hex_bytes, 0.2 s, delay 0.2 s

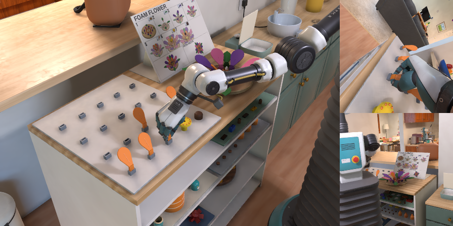R -19 733 871, -22 96 17, -64 -1 -77, 3, tips 15 33 124, 16 58 126, 7 44 67, -10 40 60, -21 39 54. Base. Camera 774, -1 59 81, 100 2 0

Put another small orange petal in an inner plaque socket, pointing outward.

7EE8027CF800800800FFF8008008008008008008018087EE8008008007FE8047F2800800800
